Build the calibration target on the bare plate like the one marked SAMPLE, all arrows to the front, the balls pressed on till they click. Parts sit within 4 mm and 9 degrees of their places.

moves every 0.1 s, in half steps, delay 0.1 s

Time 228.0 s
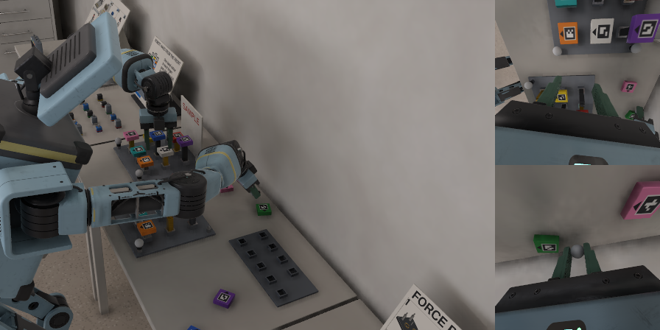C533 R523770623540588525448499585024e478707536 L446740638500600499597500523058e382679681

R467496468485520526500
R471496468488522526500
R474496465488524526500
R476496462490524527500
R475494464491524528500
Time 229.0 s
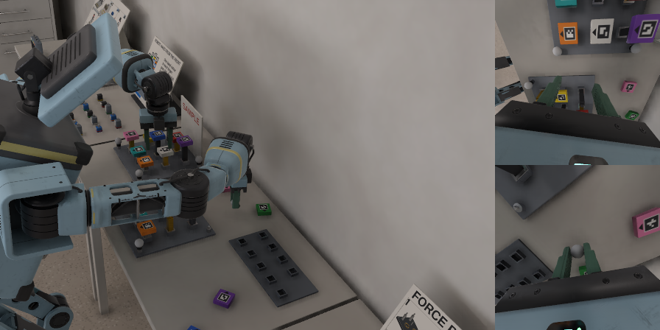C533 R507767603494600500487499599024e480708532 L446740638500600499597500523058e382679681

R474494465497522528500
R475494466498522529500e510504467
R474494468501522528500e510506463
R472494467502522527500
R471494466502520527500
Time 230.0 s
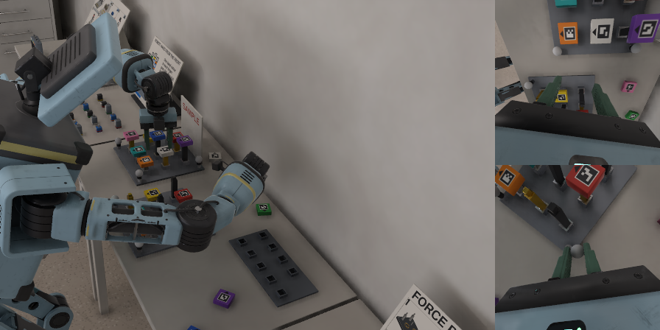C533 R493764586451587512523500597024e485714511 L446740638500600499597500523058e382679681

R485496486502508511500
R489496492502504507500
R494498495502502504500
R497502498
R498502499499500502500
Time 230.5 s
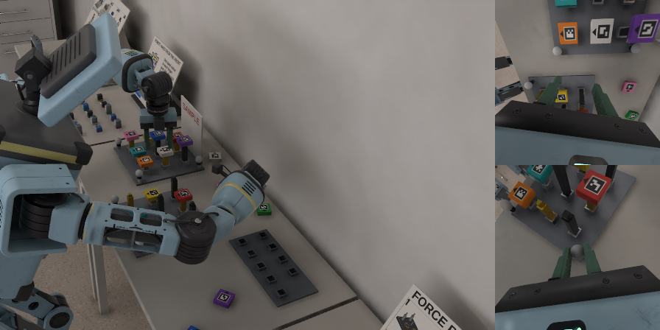C533 R489763583444581517529500596024e485717504 L446740638500600499597500523058e382679681

hold
hold
R501504498
R500508497501500498500
R499510494
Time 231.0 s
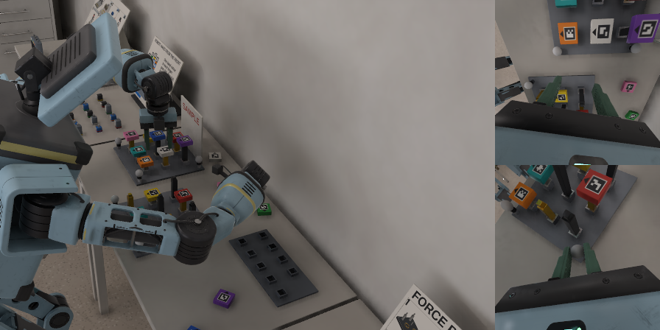C533 R489764582444581517529500596024e484717505 L446740638500600499597500523058e382679681

R501510496500500497500
R501508498
R500506500
hold
hold
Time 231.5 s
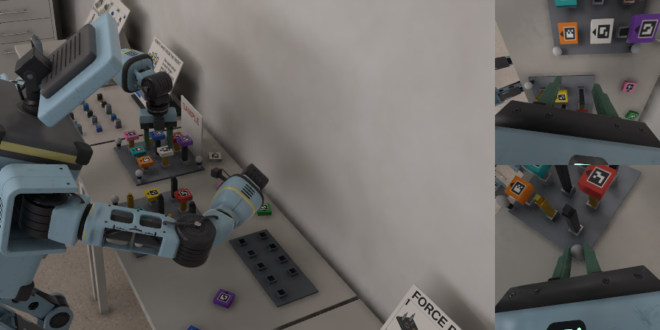C533 R489766581445582517529500596024e484718503 L446740638500600499597500523058e382679681

hold
R500500500500500500495
R500502500
R500504500e501494498
R500506500
R501504498
R500504500
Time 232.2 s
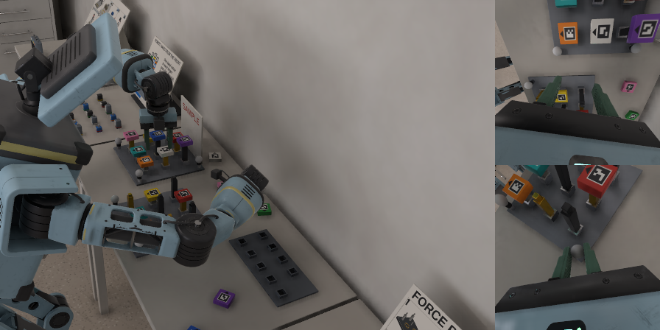C533 R489767581445582517529500596024e484717503 L446740638500600499597500523058e382679681

R500504500
R500504500
R500504500
R500504500
R500504500
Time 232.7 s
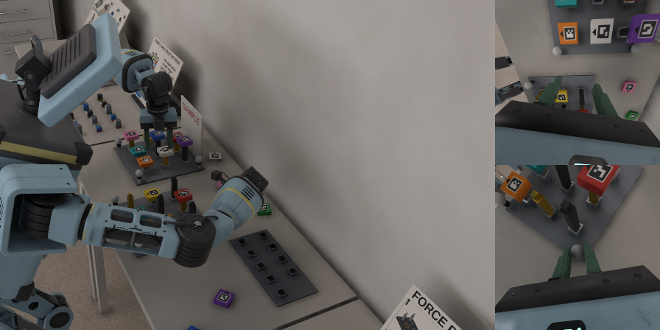C533 R489768581445582517529500596024e484718504 L446740638500600499597500523058e382679681

R500504500
R500504500
hold
R500504500
R500506500
hold
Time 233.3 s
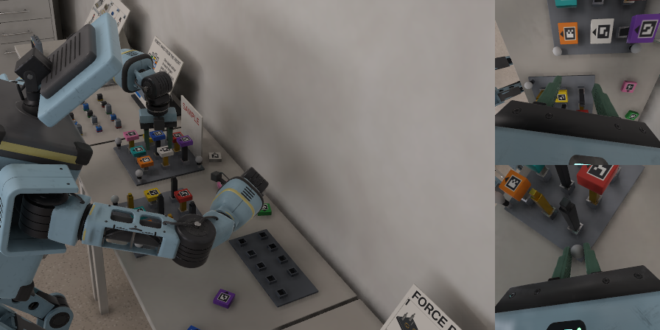C533 R489769581445582517529500596024e484718504 L446740638500600499597500523058e382679681

R498506499
hold
R498508499
hold
R500500500500500500500
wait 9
R500498500
hold
hold
R500496500
hold
R500500500
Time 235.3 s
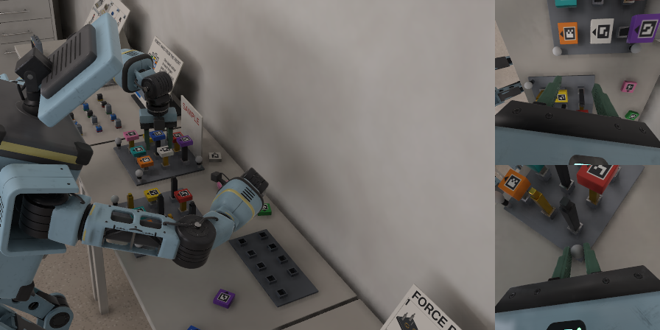C533 R489769581445582517529499596024e484719503 L446740638500600499597500523058e382679681

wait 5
R500500500500500500514
R500500500500500500513
hold
hold
hold
hold
R503494500
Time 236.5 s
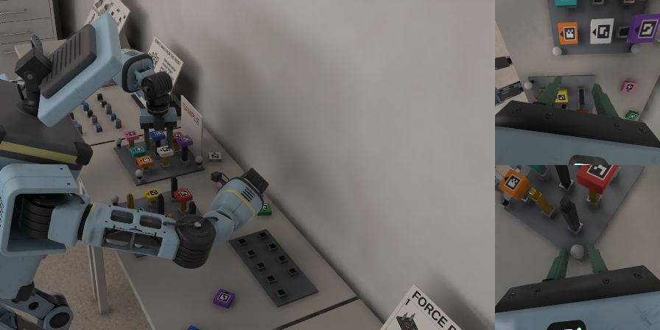C533 R489769581445582517529499596037e484719503 L446740638500600499597500523058e382679681

R507486498
R512472494
R517462490498502499500
R522462481498508493500
R522468471497516488505
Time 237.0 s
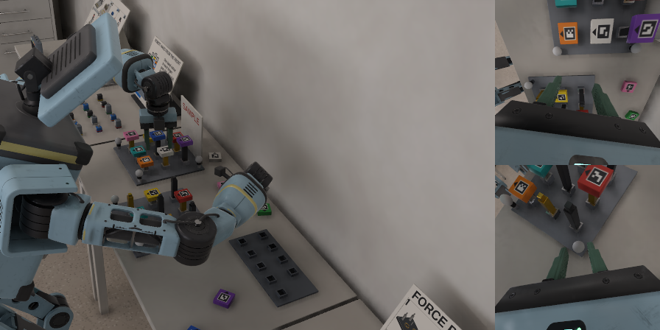C533 R492762580446583517530499595037e485716503 L446740638500600499597500523058e382679681

R522476464495522484500
R521482458492526481500
R516486455489528482500e497472440
R515486454487528480500
R513488452486528482500
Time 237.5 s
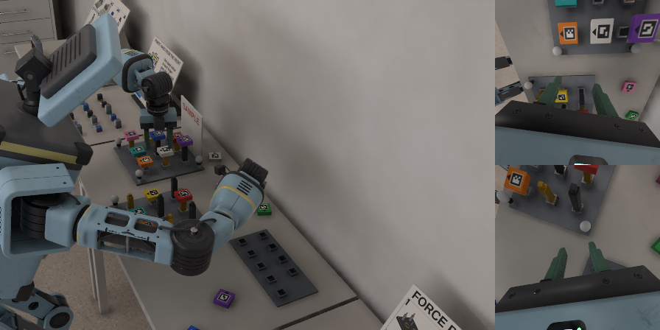C533 R498757569466591521551499586042e485710488 L446740638500600499597500523058e382679681

R510490450488528483505
R507492448488530486500
R504492448490532490504
R498494449492534494500
R494496448494534495500
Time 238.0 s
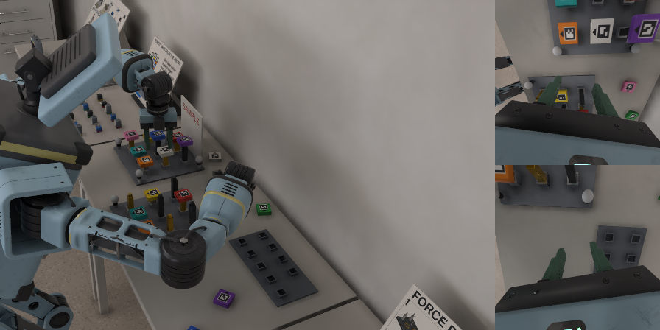C533 R500754555484597518574500568046e482705474 L446740638500600499597500523058e382679681

R493498447494534495500
R490498447492534497503
R487500448492536497500
R486500449492536497500e475488456
R487502448493534500500
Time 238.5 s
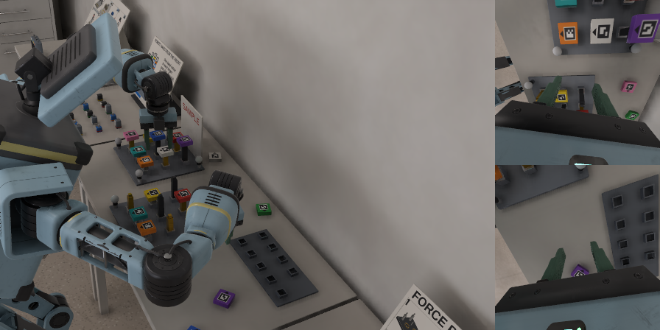C533 R497754540494599516592499539049e476704460 L446740638500600499597500523058e382679681

R487504448493534500504
R485506446493534500500
R484502448493534500500
R485500446493536500500
R487502448493536500503
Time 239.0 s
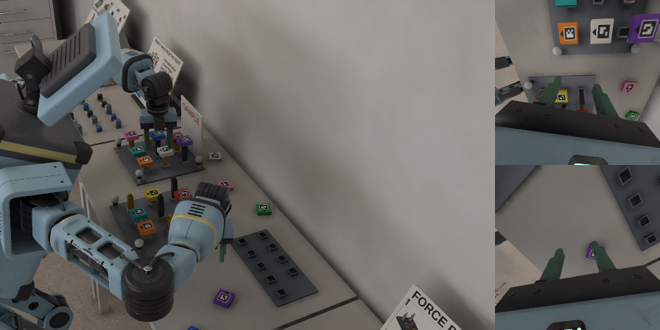C533 R493754526499599510600500507053e468702448 L446740638500600499597500523058e382679681

R484502448492534501500
R483500450492534501500
R486500452492532501500
R486500455493530502500
R489500462496526502500
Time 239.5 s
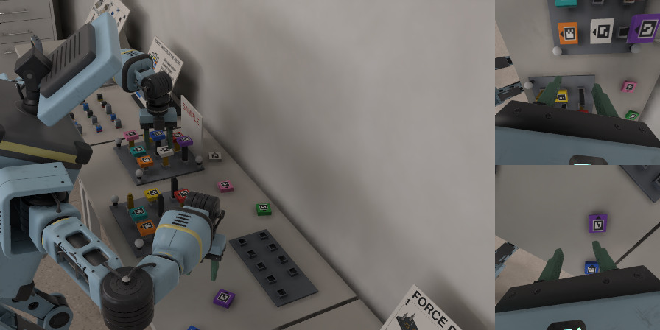C533 R489755511501600503597500474056e460701439 L446740638500600499597500523058e382679681

R492502471496518502505
R494502481496512502500
R496500489497508500500
R498500496500504500497
hold
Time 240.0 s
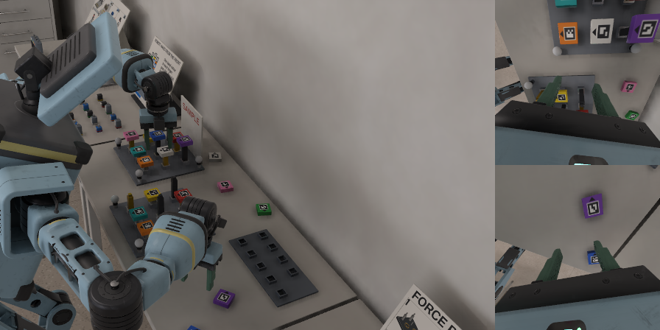C533 R487755505500600500592500461061e455700435 L446740638500600499597500523058e382679681

hold
hold
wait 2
B504500500
B517500500
B532500500
